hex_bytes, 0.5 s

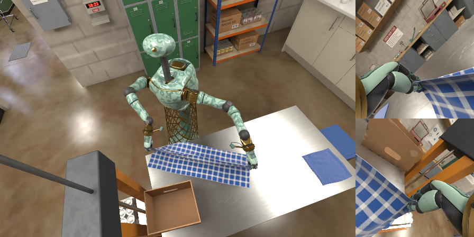R -290 1009 442, -2 99 -10, -27 -10 -96, 0, tips 14 34 105, 19 42 105, 4 39 107. L 311 1009 304, 10 96 -25, -35 27 90, 0, tips 13 -35 105, 19 -44 106, 3 -38 105. Camera 1122, -9 83 55, 99 11 0

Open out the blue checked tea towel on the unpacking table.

8018F19ED800800800FFF8008008008008008008008008008AF78CA18800800800FFF800800800800800800800800800
